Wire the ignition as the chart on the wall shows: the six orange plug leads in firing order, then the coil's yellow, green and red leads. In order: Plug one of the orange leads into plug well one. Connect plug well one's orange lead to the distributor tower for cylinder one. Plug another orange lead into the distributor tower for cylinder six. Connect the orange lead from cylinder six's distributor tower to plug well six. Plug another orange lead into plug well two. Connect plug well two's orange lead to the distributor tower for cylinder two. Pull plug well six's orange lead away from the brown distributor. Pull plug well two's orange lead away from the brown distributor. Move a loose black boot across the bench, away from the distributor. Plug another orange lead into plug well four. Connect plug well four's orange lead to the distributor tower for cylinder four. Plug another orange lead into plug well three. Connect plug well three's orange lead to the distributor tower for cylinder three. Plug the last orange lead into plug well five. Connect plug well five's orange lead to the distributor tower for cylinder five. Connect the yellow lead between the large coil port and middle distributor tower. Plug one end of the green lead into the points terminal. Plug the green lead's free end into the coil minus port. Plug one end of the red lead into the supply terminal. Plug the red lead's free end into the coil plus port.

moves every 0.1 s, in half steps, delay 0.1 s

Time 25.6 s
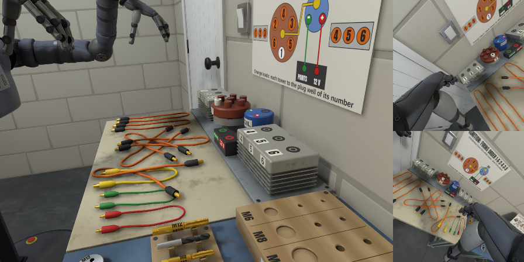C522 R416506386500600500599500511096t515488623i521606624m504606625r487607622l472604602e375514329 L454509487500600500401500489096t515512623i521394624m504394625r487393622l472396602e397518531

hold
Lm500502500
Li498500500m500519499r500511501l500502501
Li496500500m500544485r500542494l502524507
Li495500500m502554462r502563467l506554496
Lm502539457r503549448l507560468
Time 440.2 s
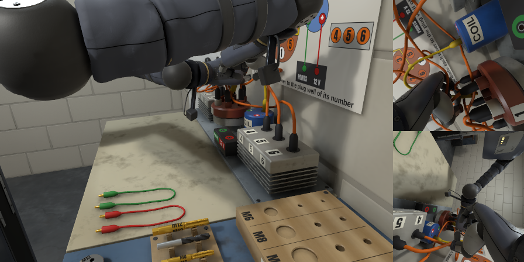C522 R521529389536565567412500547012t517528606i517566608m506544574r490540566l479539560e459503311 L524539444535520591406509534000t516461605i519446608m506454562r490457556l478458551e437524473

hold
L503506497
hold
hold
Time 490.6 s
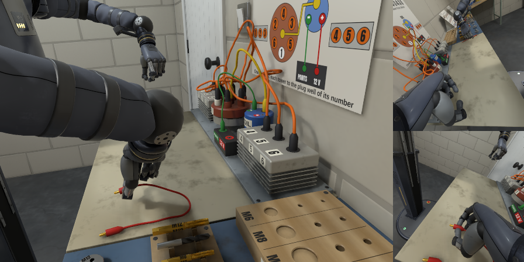C522 R459572358478598497484500599000t518535606i519556608m507543565r491540558l479540553e429494281 L450546485485598490447500585011t517471606i518435607m507456574r490460566l478461559e379476546

R532478542507506450500t501511493i502489493m500501498l500501498
R536482542507504448500t502514492i503487492r499501499
R537484545507504448500t501512494i500489493m500501498l500501499
R541482550507504448500t502514492i500487491r499501499
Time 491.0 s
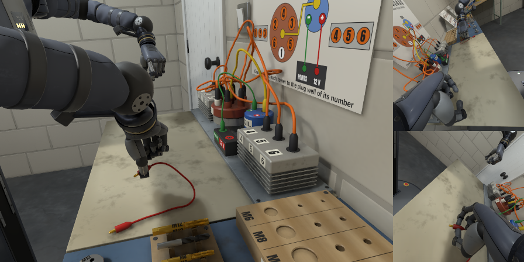C522 R468568367516599501488501599000t518535606i522555608m507545563r490541557l478541551e427492280 L449546485485598490447500585011t517471606i518435607m507456574r490460566l478461559e379476546

R544478554507502448500t502516490i500485489r500502499
R551476558507500448500t504519488i499483488
R557474561507500448500t504520487i503482487
R560474564505502446500t504522486i504480485
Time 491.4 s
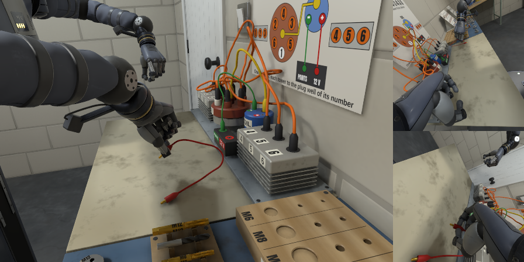C522 R480562380552585506489500599000t517535606i519555608m507545562r490543556l478542551e430498283 L449546485485598490447500585011t517471606i518435607m507456574r490460566l478461559e379476546

R562478564505502448500
R565480561504500452500
R569482558503500456500
R573488552504502462500
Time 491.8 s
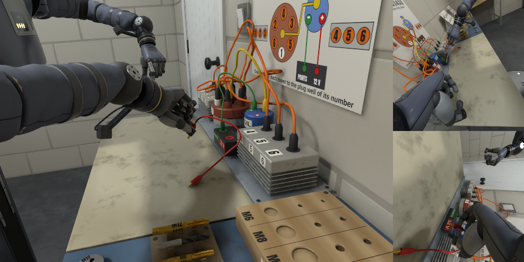C522 R493557392576565509489500599000t517536606i519555608m507545562r490543556l478542551e433510289 L449546485485598490447500585011t517471606i518435607m507456574r490460566l478461559e379476546

R576494545502502472500
R572502536502500482500
R562512527501500488500
R543526517500500492500
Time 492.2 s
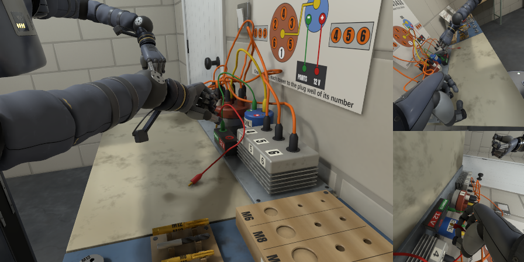C522 R511556402587549509490500599000t518536606i519556608m507545562r490543556l478542551e439522302 L450546485485598490447500585011t517471606i518435607m507456574r490460566l478461559e379476546

R526530512t504520487i504481486
R509520504t504517489i504483488
Rt503513493i503487492m500501499r500501499l500501499
Rt502509495i502490494
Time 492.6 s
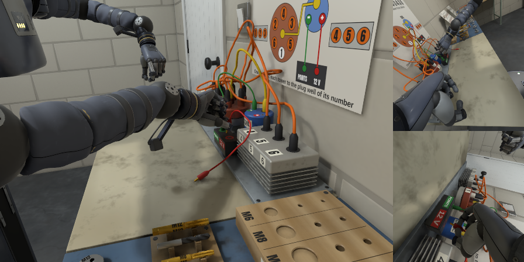C522 R514560404588547509489500599000t519536606i519555608m507545562r490543556l478542551e439524305 L449546485485598490447500585011t517471606i518435607m507456574r490460566l478461559e379476546

R500500500
Rm500500501l500500501
hold
hold
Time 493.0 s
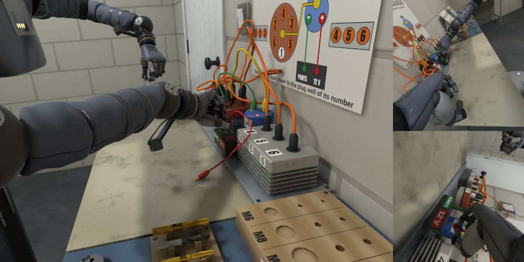C522 R514560404588547509489500599000t519535606i519555608m507546562r490544555l478543551e439524305 L449546485485598490447500585011t517471606i518435607m507456574r490460566l478461559e379476546

hold
hold
hold
R502504500497500493500
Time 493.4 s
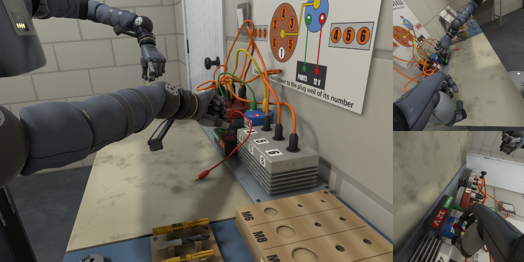C522 R514560404588547509490500599000t519535606i519555608m507546562r490544555l478543551e439524305 L449546485485598490447500585011t517471606i518435607m507456574r490460566l478461559e379476546

R504506501497500485500
R504508501496500483500
R504508501495500485500
R504506501496500489500e495510505
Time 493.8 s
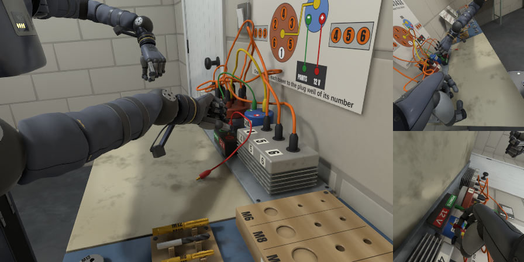C522 R515561404592539508490504599000t519535606i519555608m507546562r490544555l478543551e437528307 L449546485485598490447500585011t517471606i518435607m507456574r490460566l478461559e379476546

hold
hold
hold
hold
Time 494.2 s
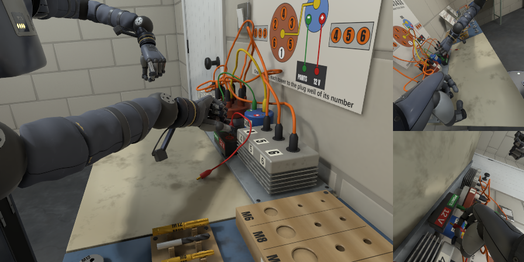C522 R516562404593536508490505599000t519535606i519555608m507546562r490544555l478543551e436529307 L449546485485598490447500585011t517471606i518435607m507456574r490460566l478461559e379477546

hold
hold
hold
hold
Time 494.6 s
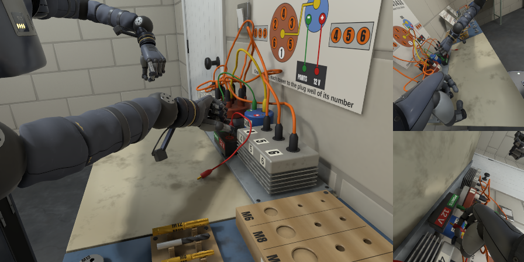C522 R515562404593536508490505599000t519535606i519555608m507546562r490544555l478543551e436529307 L449546485485598490447500585011t517471606i518435607m507456574r490460566l478461559e379477546

R498502500
R496506499
R496508499
R498508500
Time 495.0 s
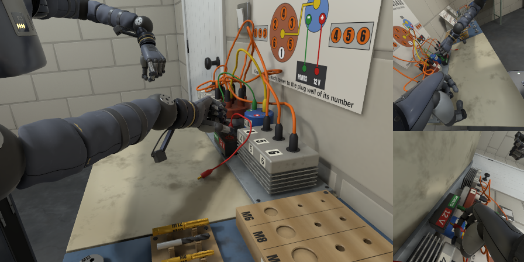C522 R515563404593536508490505599000t519535606i519555608m507546562r490544555l478543551e435530307 L449546485485598490447500585011t517471606i518435607m507456574r490460566l478461559e379477546

R498506500
R496506501
R494506501
R494506499t500511494i502489493r500499501
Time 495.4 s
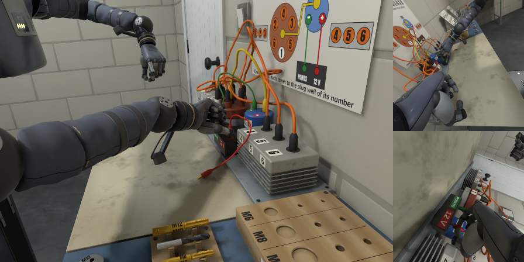C522 R514564404593536508490505599001t519535606i519555608m507546562r490544555l478543551e434531308 L449546485485598490447500585011t517471606i518435607m507456574r490460566l478461559e379477546

R498506500t501514493i503487492l501499500
R500506498501500504500t501516491i502484489
R503506497505500515500t502518489i502482486
R502502498507500524500t504520488i504481485
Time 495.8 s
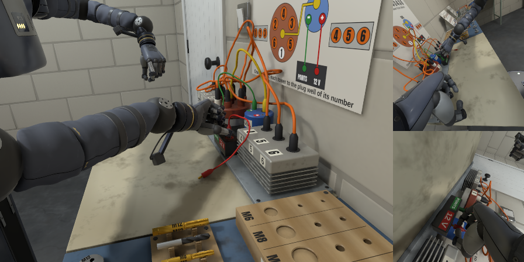C522 R514564404591540508490503599000t517535606i519556608m507546562r490543556l478542551e436529307 L449546485485598490447500585011t517471606i518435607m507456574r490460566l478461559e379477546

R502502498504502519500t504519488i504481486
R500502500t503515491i503484489r499501499
Rt503513493i503486491
Rt503515491i503484489
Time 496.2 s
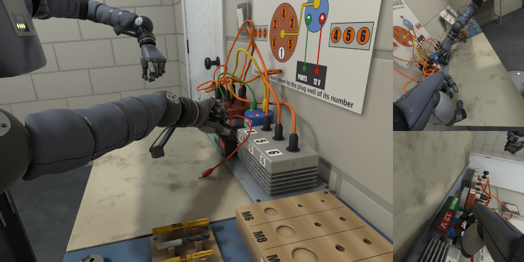C522 R514565404588547508490500600000t517535606i519556608m507546562r490544555l478542551e439526306 L449546485485598490447500585011t517471606i518435607m507456574r490460566l478461559e379477546

Rt504518489i504482487
Rt504520487i505481485
Rt504522486i505479484
R498504500i505479483
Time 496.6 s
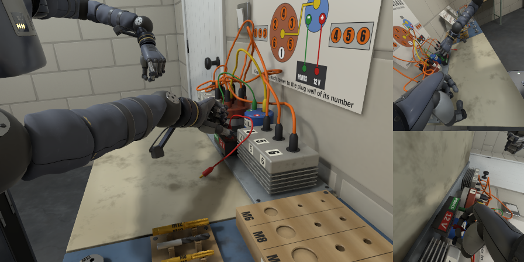C522 R514565404588547508490500600000t517535606i519556608m507546562r490544555l478542551e439526306 L449546485485598490447500585011t517471606i518435607m507456574r490460566l478461559e379477546

R496506501
R496510499
R495510497
R497510495
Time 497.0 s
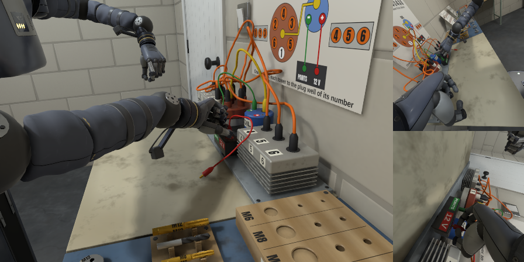C522 R514565404588547509490500600000t517536606i519556608m507546562r490544555l478542551e438527306 L449546485485598490447500585011t517471606i518435607m507456574r490460566l478461559e379477546

R499510494
R501512494
R503510497
R500510498
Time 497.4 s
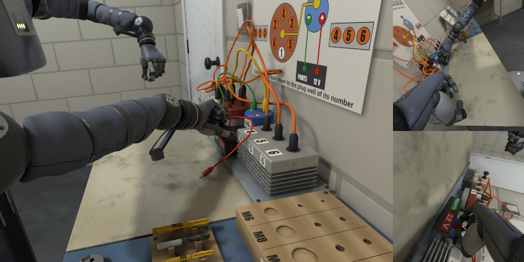C522 R514566404588547509490500600000t517536606i518556608m507546562r490544555l478542551e438527306 L449546485485598490447500585011t517471606i518435607m507456574r490460566l478461559e379477546

R498510500
hold
R497512497
R497512495
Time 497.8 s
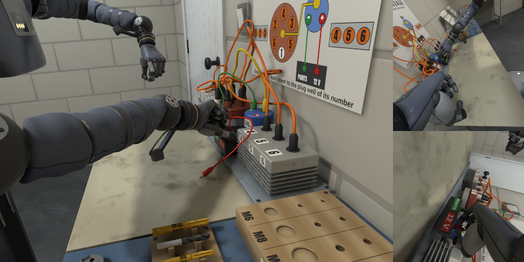C522 R514566404588547509490500600000t517536606i518556608m507546562r490544555l478542551e438527307 L449546485485598490447500585011t517471606i518435607m507456574r490460566l478461559e379477546

R499512496
hold
hold
R499504496t504516491i504484489
R499500496t501505498i501495498
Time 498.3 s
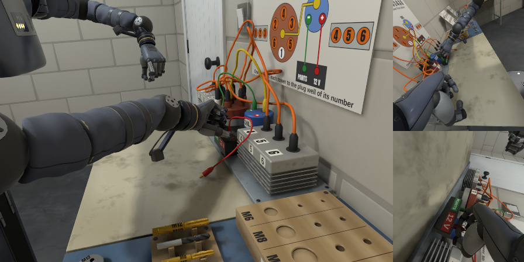C522 R514566404588547509490500600000t517536606i518556608m507546562r490544555l478542551e438527307 L449546485485598490447500585011t517471606i518435607m507456574r490460566l478461559e379477546

R500498498t500499500i500501500
R498496498t500497500i500502500
R487488495t500496500i500503500
R473476494t500495500i500504499m500500501r500500501
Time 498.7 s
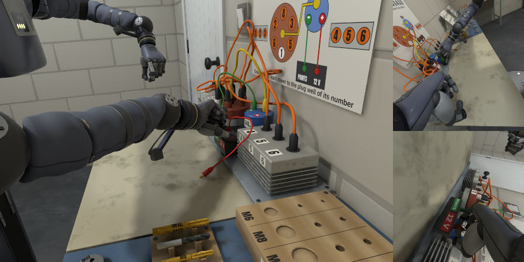C522 R513566403588548508490500600003t517534606i518559609m507546562r490544555l478542551e437526306 L449546485485598490447500585011t517471606i518435607m507456574r490460566l478461559e379477546

R460462496t500495501i499508499m500499505l500499501
R450452495t500497500i499506499m500498507r500498506l501498505
R442444494i499503500m500498507r500497507
R442444494m499500506r500499504
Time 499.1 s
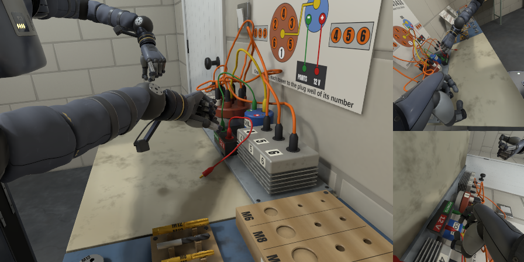C522 R504557402588547508490500600011t517529606i517566608m507544568r490542559l478540554e434523300 L449546485485598490447500585011t517471606i518435607m507456574r490460566l478461559e379477546

R464464496m499500504r500500502l501499503
R488488499m500500503r500500502
Rl500500502
Rr500500502l500500502
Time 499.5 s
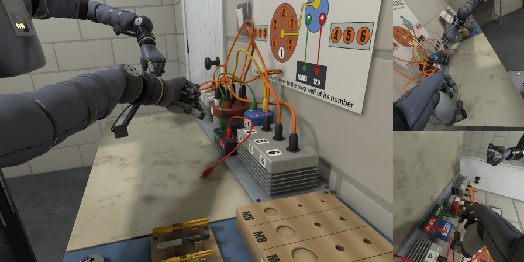C522 R497551401588547508490500600011t517529606i517566608m506543573r490541563l479539558e433522298 L449546485485598490447500585011t517471606i518435607m507456574r490460566l478461559e379477546

R500500498499498504500r500500502
R497496483498496520500
R495494464496494536500r500499501
R495494456494494546500
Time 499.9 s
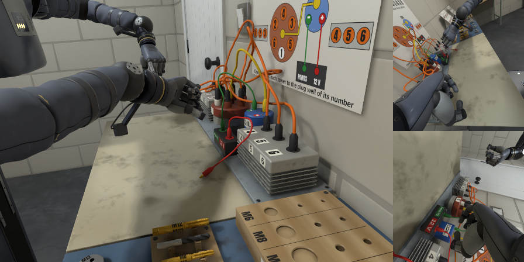C522 R497551400584553509489500599011t517529606i517566608m506543574r490541565l479539559e435518296 L449546485485598490447500585011t517471606i518435607m507456574r490460566l478461559e379477546

R495496454494494548500
R495500454493494550500
R495506456492494549500
R495516456492492547500
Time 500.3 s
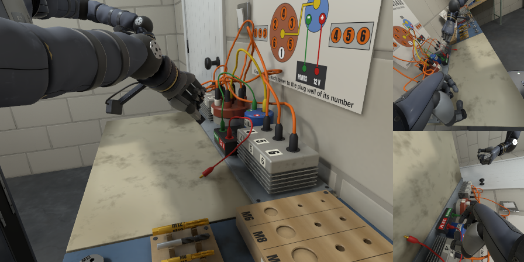C522 R495551389558581509484500599011t517529606i517566608m506543574r490540566l479539559e441498290 L449546485485598490447500585011t517471606i518435607m507456574r490460566l478461559e379477546

R495526458492492547500
R498538461492494547500
R499546467490496545500
R502552474492496539500
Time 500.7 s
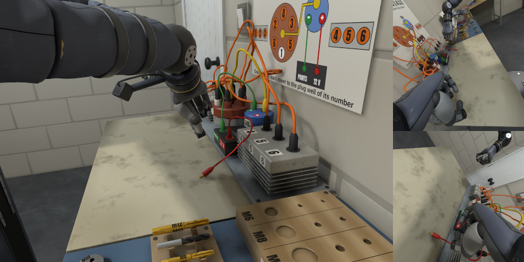C522 R493559380526596506479500598011t517529606i517566608m506543574r490540566l479539559e444497292 L449546485485598490447500585011t517471606i518435607m507456574r490460566l478461559e379477546

R506556481493496531500
R511562488495496525500
R513560495494498519500
R510538500
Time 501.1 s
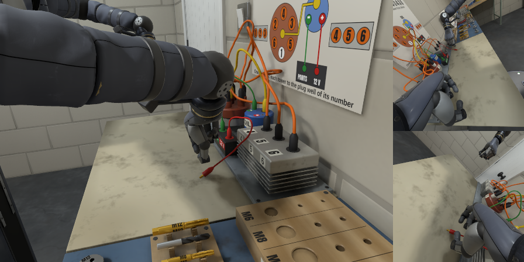C522 R494572376504600502476499597011t517529606i517566608m506543574r490540566l479539559e449504299 L449546485485598490447500585011t517471606i518435607m507456574r490460566l478461559e379477546

hold
R500500500500500500500
hold
hold
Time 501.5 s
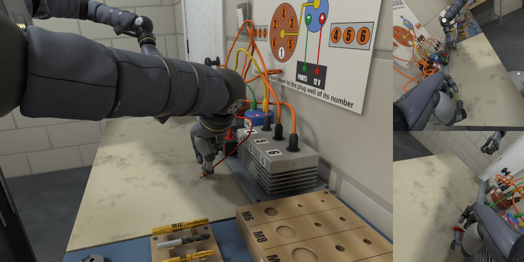C522 R494575376501600500475500597011t517529606i517566608m506543574r490540566l479539559e450505300 L449546485485598490447500585011t517471606i518435607m507456574r490460566l478461559e379477546

R503506507
R504510511
R506516509
R509518506
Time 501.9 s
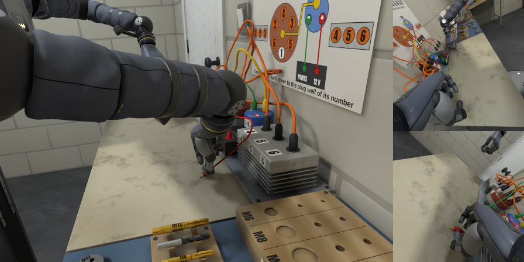C522 R495576378501600500475500597011t517529606i517566608m506543574r490540566l479539559e451506302 L450546485485598490447500585011t517471606i518435607m507456574r490460566l478461559e379477546

R511520504
R512520502
hold
R502504500
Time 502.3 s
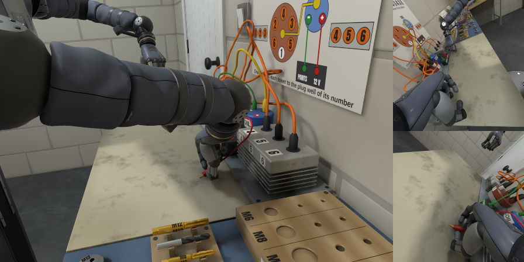C522 R497580378501600500475500597011t517529606i517566608m506543574r490540566l479539559e452508304 L449546485485598490447500585011t517471606i518435607m507456574r490460566l478461559e379477546

hold
hold
Rt500504500i501495499
Rt500505500
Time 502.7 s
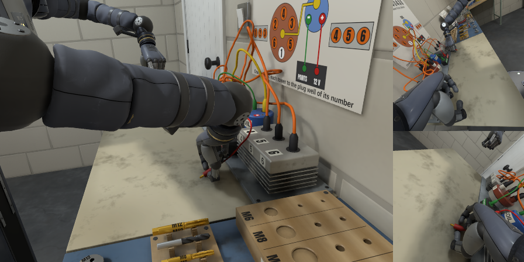C522 R497581379501600500476500597011t517529606i517566608m506543574r490540566l479539559e452508304 L449546485485598490447500585011t517471606i518435607m507456574r490460566l478461559e379477546

Ri501495500
Ri500495500
Rt500501500i500495500
Rt500502500i500495500
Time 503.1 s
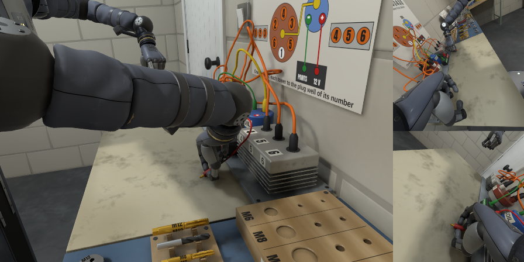C522 R497581379501600500476500597002t517534606i518559608m507543574r490540566l479539559e452508304 L449546485485598490447500585011t517471606i518435607m507456574r490460566l478461559e379477546

Rt501501498i501497498
Rt501510494i502489493m500500498r500500498l500501498
Rt502519488i504483487m500500497r500500497l501500497
Rt503522487i505480486m500500497r500500497l501501497
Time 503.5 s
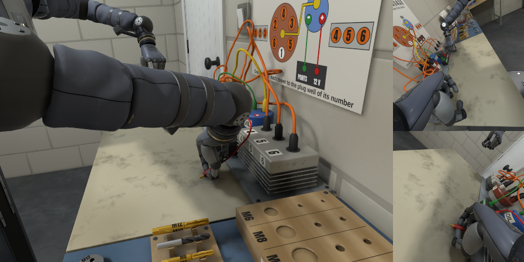C522 R497581379501600500476500597000t518535605i519556607m507543573r490540565l479539558e452508304 L449546485485598490447500585011t517471606i518435607m507456574r490460566l478461559e379477546

Rm500500497r500500497l501501497
R500498500t502520489i504481488m500500497r500500497
R500494500t502515491i504485490m500500497r500500497l500500498
R500488500500498498500t501511494i502489493m500500497r500501497l500500498
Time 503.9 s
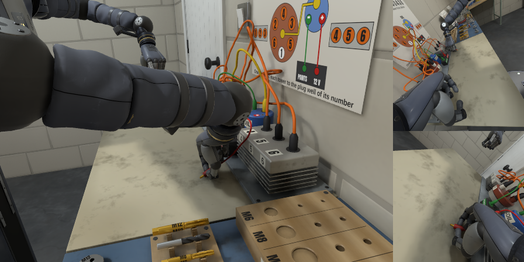C522 R497580379501600500476500597000t518536606i519556608m507543569r490540561l479540555e452508304 L449546485485598490447500585011t517471606i518435607m507456574r490460566l478461559e379477546

R500480500501498496500t501509495i502490494m500500497l500500498
R500474502502498490500m500500497r500501497l500501498
R500464502504498480500
R500454502508496471500t502510495m500501498r500501498l500501499
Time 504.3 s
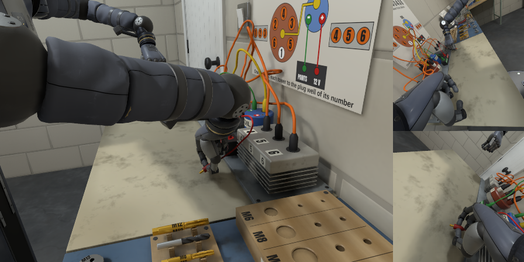C522 R498577379505600501474500597000t517535606i519556608m507544565r490541558l479540552e451506302 L450546485485598490447500585011t517471606i518435607m507456574r490460566l478461559e379477546

R501446504512494462500e474470460
R505442507513492456500
R508440512516492454500t501511494i502489493m500501499r500501499l500501499
R513440517516492454500t502513493i503487492
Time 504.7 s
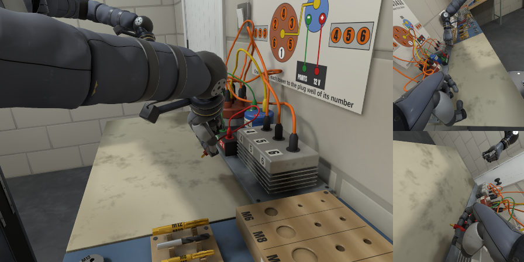C522 R500564381535593511470500595000t518535606i519556608m507545563r490542556l478541551e444500292 L449546485485598490447500585011t517471606i518435607m507456574r490460566l478461559e379476546

R520442521516490454500t502515492i501486491
R527446526518488455500t503516491i500485490
R538454535518488455500t502512494i502489493
R546464543519488457500t502511495i502489494
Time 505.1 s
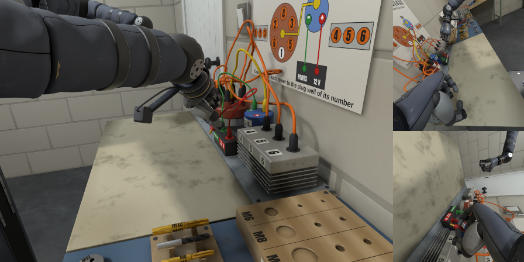C522 R504552385560576524463500593000t517536606i519556608m507545563r490543556l478542550e441499290 L449546485485598490447500585011t517471606i518435607m507456574r490460566l478461559e379476546

R555474549519490461500t502512494i503488493
R563482550515492466500
R565492551514494472500t502513493i503487492
R561502548511496478500e526548552
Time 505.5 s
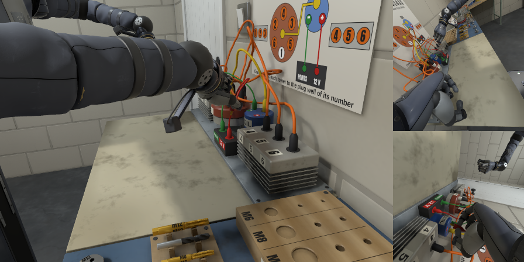C522 R519544397578550539456500590000t518535606i519555608m507545563r490543556l478542550e445509298 L449546485485598490447500585011t517471606i518435607m507456574r490460566l478461559e379476546

R556508543508498483500t502516491i503485490e526540552
R552512536504500489500t503518489i504483488
R543518530503500495500t503520488i504481487
R536516524503500497500t503519488i504482487
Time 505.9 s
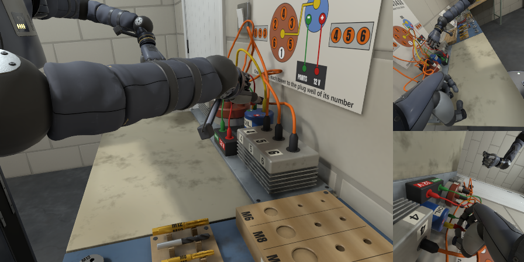C522 R531546406582539542454500589000t518536606i519555608m507545563r490543556l478542550e450517310 L449546485485598490447500585011t517471606i518435607m507456574r490460566l478461559e379477546

R522510513t502515492i503486491m500500499r499501499
Rt501511494i502489493
hold
hold
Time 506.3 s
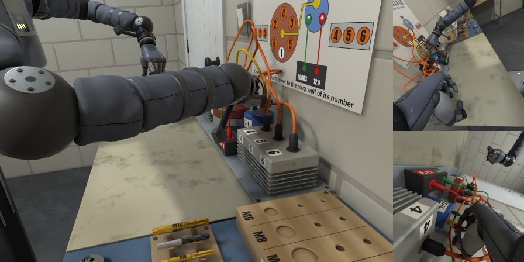C522 R535548409582538542454499589000t518535606i520555608m507545562r490543555l478542550e451519313 L450546485485598490447500585011t517471606i518435607m507456574r490460566l478461559e379477546

hold
hold
hold
R500498500
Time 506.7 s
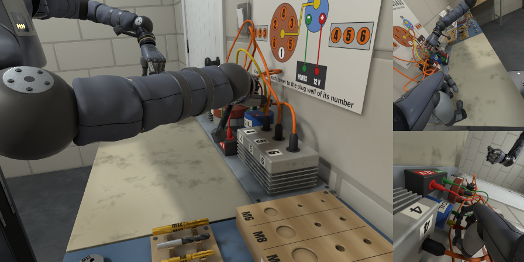C522 R535548409582538542454499589000t517535606i523555608m507545562r489543555l478542550e451519313 L449546485485598490447500585011t517471606i518435607m507456574r490460566l478461559e379477546

hold
hold
hold
hold
